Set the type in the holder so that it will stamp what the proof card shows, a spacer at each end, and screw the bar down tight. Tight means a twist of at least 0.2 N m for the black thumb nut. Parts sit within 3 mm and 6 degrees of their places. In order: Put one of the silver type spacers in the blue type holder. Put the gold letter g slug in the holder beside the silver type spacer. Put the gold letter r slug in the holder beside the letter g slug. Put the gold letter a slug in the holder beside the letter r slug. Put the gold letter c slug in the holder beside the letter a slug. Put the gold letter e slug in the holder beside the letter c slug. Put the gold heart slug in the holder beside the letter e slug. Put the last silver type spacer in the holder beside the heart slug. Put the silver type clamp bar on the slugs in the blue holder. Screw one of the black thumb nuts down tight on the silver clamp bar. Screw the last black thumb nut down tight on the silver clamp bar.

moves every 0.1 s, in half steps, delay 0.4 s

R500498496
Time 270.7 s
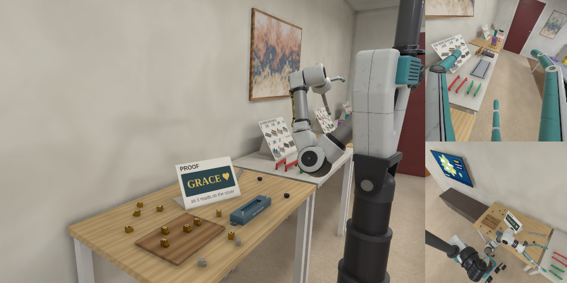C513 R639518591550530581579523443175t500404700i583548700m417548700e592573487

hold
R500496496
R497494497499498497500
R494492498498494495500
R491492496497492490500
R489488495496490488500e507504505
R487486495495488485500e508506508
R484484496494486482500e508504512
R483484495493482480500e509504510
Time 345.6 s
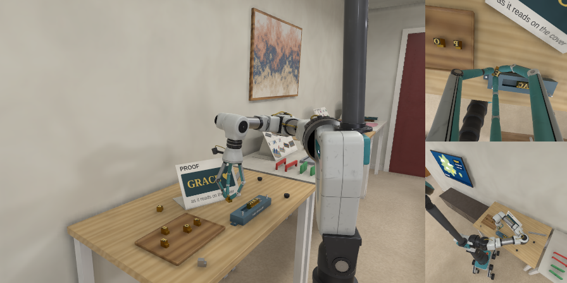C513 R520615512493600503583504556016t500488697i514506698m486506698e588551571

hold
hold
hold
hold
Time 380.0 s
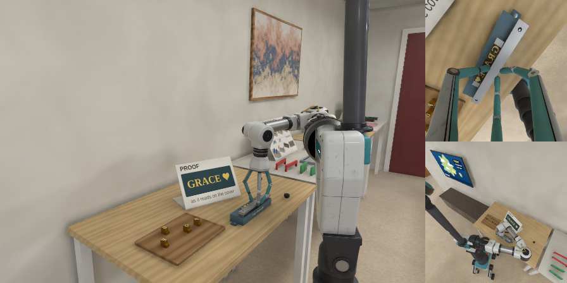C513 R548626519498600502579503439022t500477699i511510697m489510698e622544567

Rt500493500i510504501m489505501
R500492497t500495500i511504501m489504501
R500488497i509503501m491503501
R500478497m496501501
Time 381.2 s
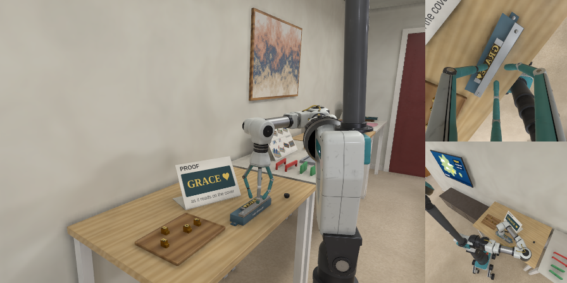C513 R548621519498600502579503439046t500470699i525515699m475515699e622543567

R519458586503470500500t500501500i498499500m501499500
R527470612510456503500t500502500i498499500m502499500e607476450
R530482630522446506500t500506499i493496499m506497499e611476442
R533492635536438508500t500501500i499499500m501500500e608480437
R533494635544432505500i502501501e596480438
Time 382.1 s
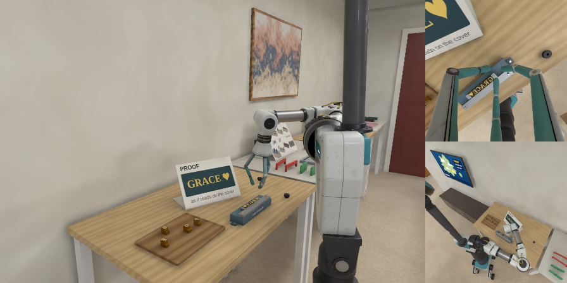C513 R553615546492599514596511473032t500477699i518510699m481511699e643538557

R531496644514422472500e510486490
R529496646503424470500e492492506
R529498648491424472500e471502522
R528502651478428474500e452512539
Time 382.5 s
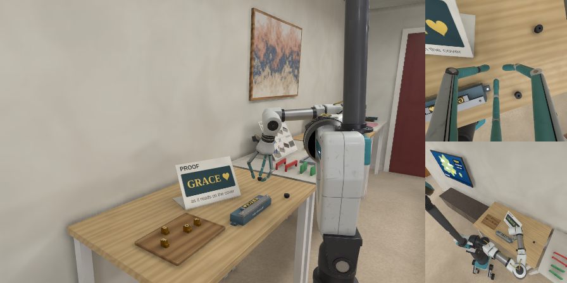C513 R558615571489595528598505518037t500475699i521512700m479512699e653535550

R527510650470432477500e431522552
R525532636467438482500e416526558
R520554617470446487500e412534556
R515568581480460493500
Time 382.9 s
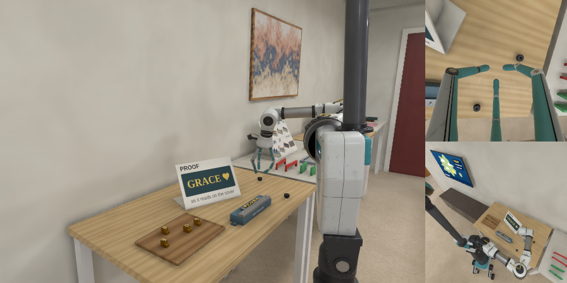C513 R563615596494597524581491558037t500475699i522513700m479512699e653533550

R510570547489472496500
R506550518496484498500
hold
hold
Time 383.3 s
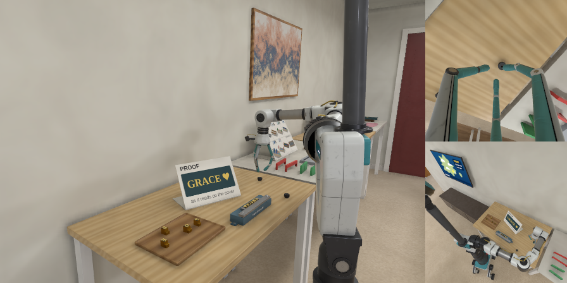C513 R567622617499600503555498583037t500475699i522513700m479512699e641537559

hold
hold
R500508497
R500518497
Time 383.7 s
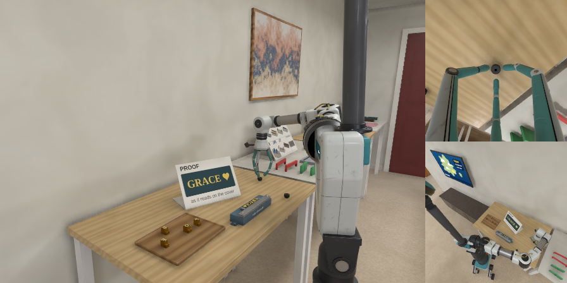C513 R568630621500600499547501588037t500475699i522513700m479512699e634540562

R499526496
R499528496
R499518496
hold
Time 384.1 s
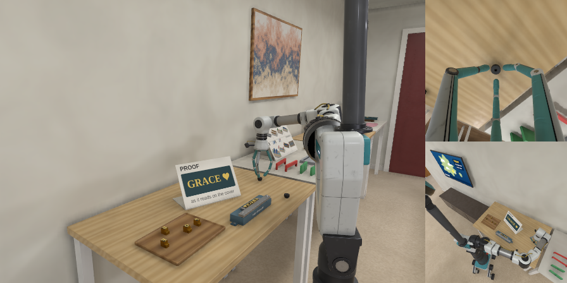C513 R568631621500600500547500588037t500475699i522513700m479512699e634540562

hold
Rt500502500i497498499m501499500
Rt500508500i495497499m506496500
Rt500510501i495497500m508495501
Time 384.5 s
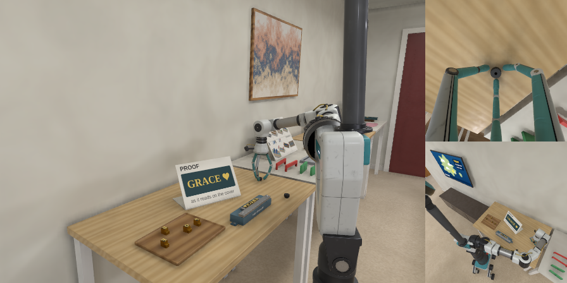C513 R568635621500600500547500588037t500475699i522513700m479512699e633540562

Rt500504500m503498500
Rt500503500i496498500m503498500
Ri499500500m501499500
Rt500506498i495497498m507496498
Rt500510497i490494496m513493496
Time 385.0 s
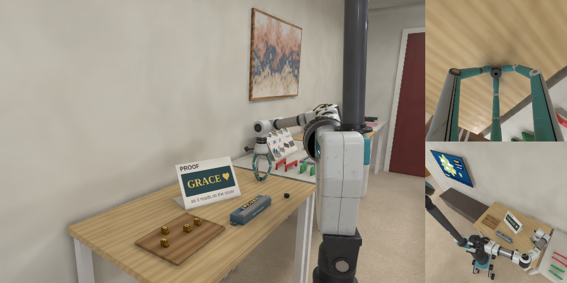C513 R568636621500600500547500588025t500482700i517510699m484509699e633540563

Rt500512496i486491495m516491494
hold
Ri486493495
Rm515490494
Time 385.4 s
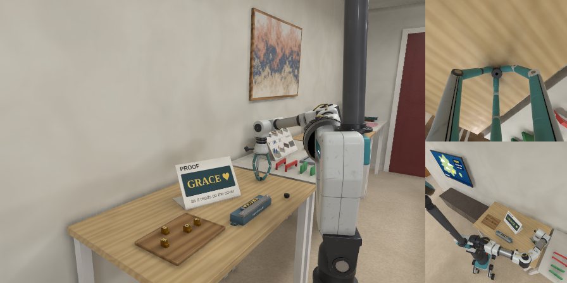C513 R568636621500600500547500588022t500484700i516510700m485509700e633540563

Rt500510497
hold
hold
R502466496503496500500
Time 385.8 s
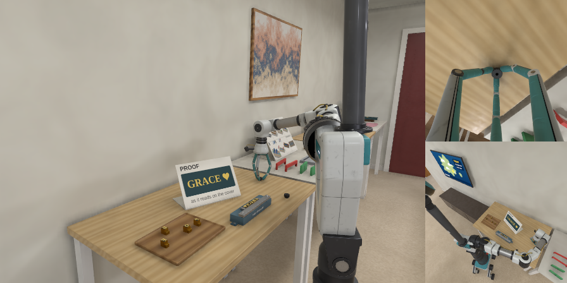C513 R568636621500600500547500588020t500486699i515509699m486509700e633540563

R501436492504492499500
R500406467514478502500
R499396438526460501500e568478461
R496412401538444501500e594474442
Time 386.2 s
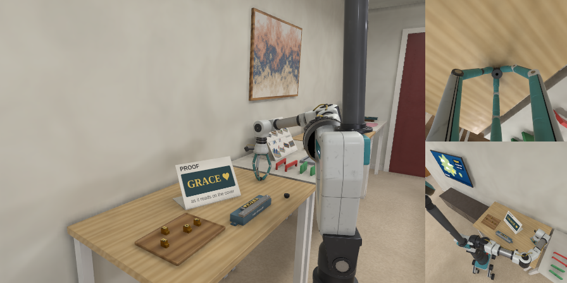C513 R568635621500600500547500588020t500486699i515509699m486509700e633540563

R495436374546432498500
R494464355542424493500
R492482349533416488500i486494496m515491494e564474445
R490492350518412481500e543480460
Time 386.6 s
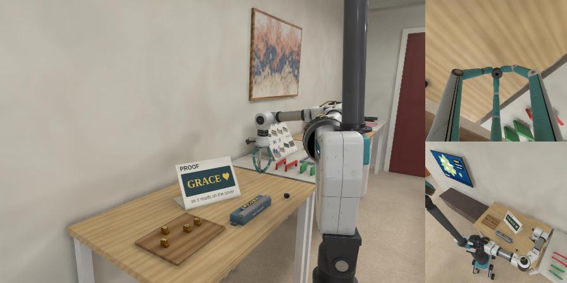C513 R568621616499600510533491594020t500486699i515509699m486509700e640537559

R491498354508410477500e525484474
R491498357496412475500e512486486
R492498359487412472500e499490498
R489498361472416473500e485498514
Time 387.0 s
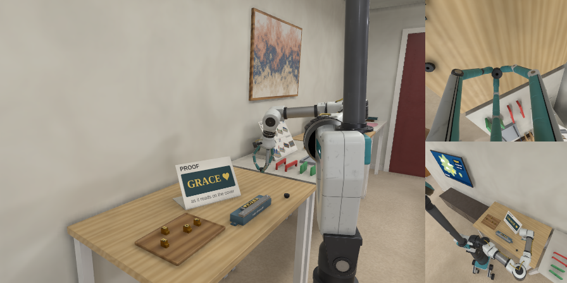C513 R566615594493595532489468594020t500486699i515509699m486509700e655532548

R488500364462420473500
R487504370460428477500
R489512378466438481500
R491528402476454488500
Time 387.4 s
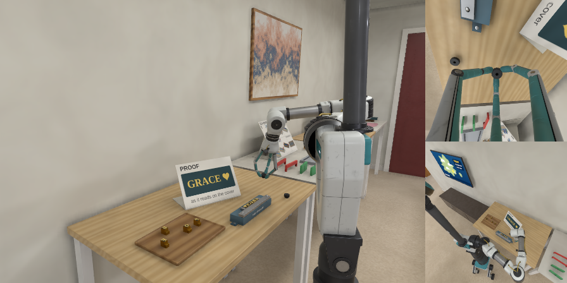C513 R564615570492596526440474576020t500486699i515509699m486509700e658529545

R494538429486470495500
R497532460
R500516480497494500500
hold
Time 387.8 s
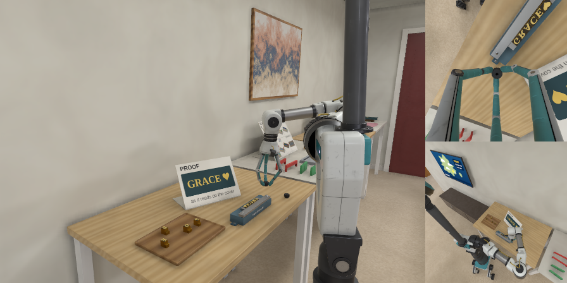C513 R563617548499600504412497548020t500486699i515509699m486509700e652529550

hold
hold
R502504499500480500500e506506498
R503508498500462500500
